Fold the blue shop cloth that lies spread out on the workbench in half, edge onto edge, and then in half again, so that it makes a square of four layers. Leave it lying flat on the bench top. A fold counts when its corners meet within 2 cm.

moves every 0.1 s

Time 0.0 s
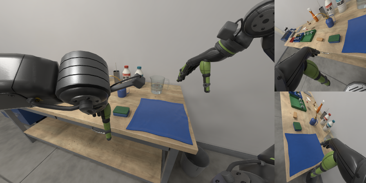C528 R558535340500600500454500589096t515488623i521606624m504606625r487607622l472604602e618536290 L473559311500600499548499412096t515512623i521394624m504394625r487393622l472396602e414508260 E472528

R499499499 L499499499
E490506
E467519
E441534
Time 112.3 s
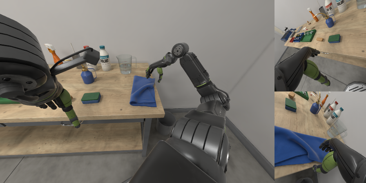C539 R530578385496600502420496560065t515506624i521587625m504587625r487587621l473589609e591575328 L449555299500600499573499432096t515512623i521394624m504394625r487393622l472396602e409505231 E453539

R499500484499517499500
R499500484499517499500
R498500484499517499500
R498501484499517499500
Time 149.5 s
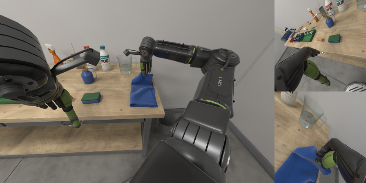C539 R514574397506600502501498600001t515531624i521547625m503548626r488547621l472549610e580533338 L449555299500600499573499432096t515512623i521394624m504394625r487393622l472396602e409505232 E453539

R499491478502500498500
R498484458504499496500
R498488449505499496500e506506497
R498497448505500496500e504506499
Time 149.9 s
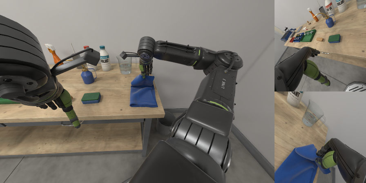C539 R513569380510599508500492600001t515531624i521548625m503548626r488547621l472549610e582534337 L449555299500600499573499432096t515512623i521394624m504394625r487393622l472396602e409505232 E453539

R498508449505500495500
R498519452504500495500
R498530458504500495500
R498535466504500496500
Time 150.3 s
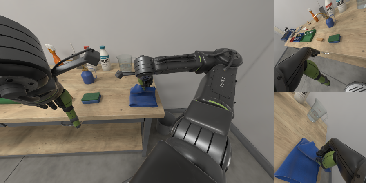C539 R512579362517597516499484599001t515532624i521548625m503548627r488547621l472549610e581532337 L449555299500600499573499432096t515512623i521394624m504394625r487393622l472396602e410505232 E453539

R499529480
R499518492
R500509498
hold
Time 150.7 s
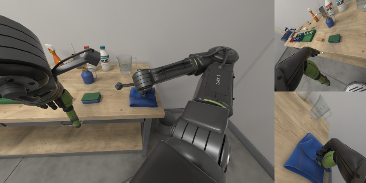C539 R512587359517597517499483599001t515532624i522548625m503548627r488547621l472549610e578531339 L449555299500600499573499432096t515512623i521394624m504394625r487393622l472396602e410505232 E453539

hold
hold
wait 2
R499499500
hold
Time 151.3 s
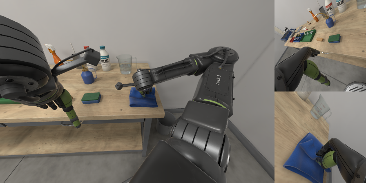C539 R512586359517597516499484599001t515532624i522548625m503548627r488547621l472549610e578531339 L449555299500600499573499432096t515512623i521394624m504394625r487393622l472396602e410505232 E453539

hold
hold
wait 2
R500494499498500499500
R500490498495501500500
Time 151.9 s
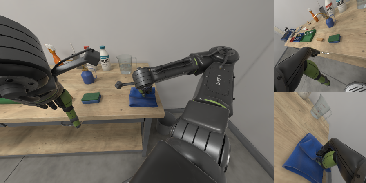C539 R512585359518597514499486599001t515532624i521548625m503548627r488547621l472549610e578530339 L449555299500600499573499432096t515512623i521394624m504394625r487393622l472396602e410505232 E453539

R500489496494501500500
R500492495493501500500
R500497496494501500500
R500503496495501500500
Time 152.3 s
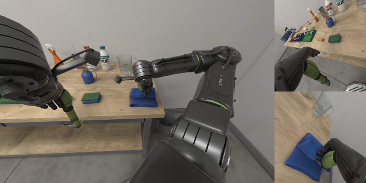C539 R512583357518598505501495600001t515532624i521548625m503548627r488547621l472549610e579530338 L449555299500600499573499432096t515512623i521394624m504394625r487393622l472396602e410505232 E453539

R500507497
R500508498499500500500
R500505499
hold
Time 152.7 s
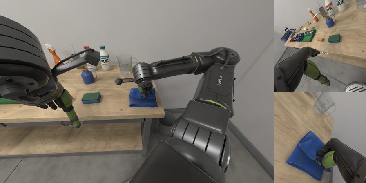C539 R512586357518598503501497600001t515532624i521548625m503548627r488547621l472549610e579531338 L449555299500600499573499432096t515512623i521394624m504394625r487393622l472396602e410505232 E453539

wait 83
Rt506544477i496475486
Rt505537483i497483491m502493494r499505501l499504500
Rt502514495i499504499m501510498r499515502l498512501
Rt500491500i500521501m500523501r499526502l499524501
Rt500484501i500524500m500522499r500520500l500519500
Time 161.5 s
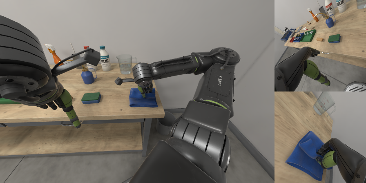C539 R512586357518598503501497600004t515535623i522553626m504555626r487556623l471557610e579531338 L449555299500600499573499432096t515512623i521394624m504394625r487393622l472396602e410505232 E453539

Rt500480502i499523499m500517499r501509498
Rt500491501i499510499m500507499r501505498l502507498
Ri500502500
Rt500502500
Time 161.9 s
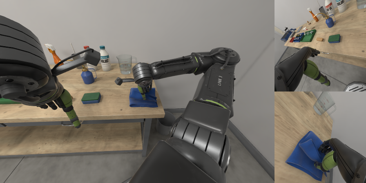C539 R512586357518598503501497600043t515517625i521576625m504575625r488573621l472574609e579531338 L449555299500600499573499432096t515512623i521394624m504394625r487393622l472396602e410505232 E453539

hold
Ri500499500
hold
R499499498
R499499492497501501500
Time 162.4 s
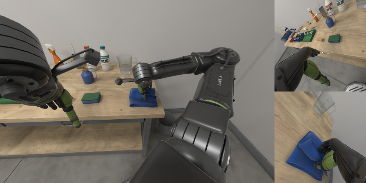C539 R512586357518598503501497600040t515519625i521575625m504575625r488575621l473577609e579531338 L449555299500600499573499432096t515512623i521394624m504394625r487393622l472396602e410505232 E453539

R499499484493502501500
R500499479491502501500
R499498479491502502500
R499499479491502502500
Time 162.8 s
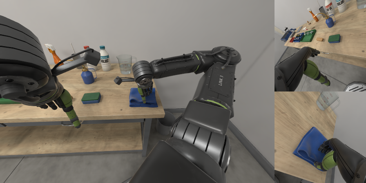C539 R512586349515598491504509600040t515519625i521574625m504575625r488575621l473577609e579530338 L449555299500600499573499432096t515512623i521394624m504394625r487393622l472396602e410505232 E453539

R499499479491502501500
R500499486494502501500
R500499494
hold
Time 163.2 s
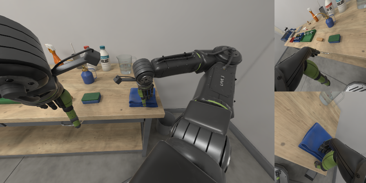C539 R512586343513598482506517598040t515519625i521574625m504575625r488575621l473577609e579530338 L449555299500600499573499432096t515512623i521394624m504394625r487393622l472396602e410505232 E453539

hold
hold
Re500496498
Re500487494
Re500479490
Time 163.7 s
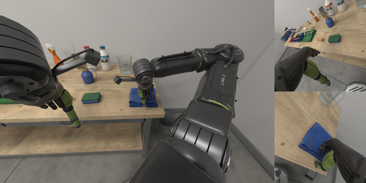C539 R512586343513597482506517598040t515519625i521574625m504575625r488575621l473577609e579527337 L449555299500600499573499432096t515512623i521394624m504394625r487393622l472396602e410505232 E453539

Re499475488
Re498473486
Re496471484
Re494470483
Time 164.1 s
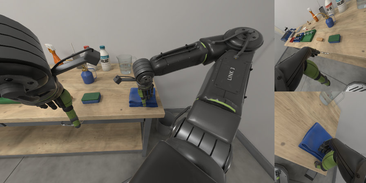C539 R511586343513597482506517598040t515519625i521574625m504575625r488575621l473577609e578515331 L449555299500600499573499432096t515512623i521394624m504394625r487393622l472396602e410505232 E453539

R500493500501499501500e497472480
R501474499503495503500e514487477
R504457501506491506500e532506475
R512455508507489507500e543531483
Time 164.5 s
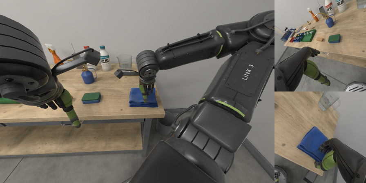C539 R512576344510599488498513599040t515519625i521574625m504575625r488575621l473577609e584509321 L449555299500600499573499432096t515512623i521394624m504394625r487393622l472396602e410505232 E453539

R519462516506488506500e542538484
R523471523506489506500e536526472
R526477527506490506500e532518464
R520484520505492504500
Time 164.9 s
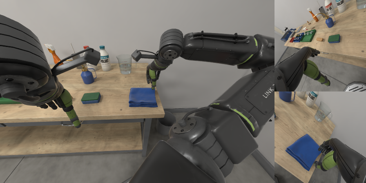C539 R521563353502600497481503598040t515519625i521574625m504575625r488575621l473577609e599522310 L449555299500600499573499432096t515512623i521394624m504394625r487393622l472396602e409505232 E453539

R509493509
R501498502
hold
hold
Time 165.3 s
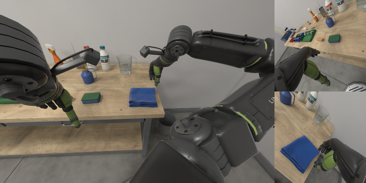C539 R524562356501600499477501597040t515519625i521574625m504575625r488575621l473577609e602523307 L449555299500600499573499432096t515512623i521394624m504394625r487393622l472396602e409505232 E453539

hold
hold
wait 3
R499499499500500501500
hold
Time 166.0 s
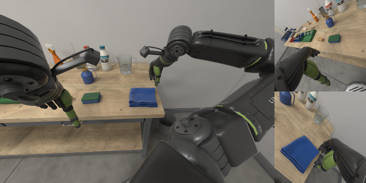C539 R524562356500600500477500597040t515519625i521574625m504575625r488575621l473577609e602524307 L449555299500600499573499432096t515512623i521394624m504394625r487393622l472396602e409505232 E453539

hold
hold
hold
hold
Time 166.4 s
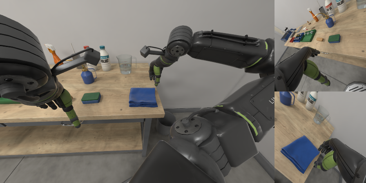C539 R524562356500600500477500597040t515519625i521574625m504575625r488575621l473577609e602524307 L449555299500600499573499432096t515512623i521394624m504394625r487393622l472396602e409505232 E453539

hold
hold
hold
hold
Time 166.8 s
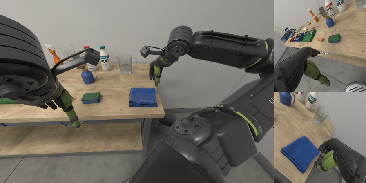C539 R524562356500600500477500597040t515519625i521574625m504575625r488575621l473577609e602524307 L449555299500600499573499432096t515512623i521394624m504394625r487393622l472396602e409505232 E453539

done
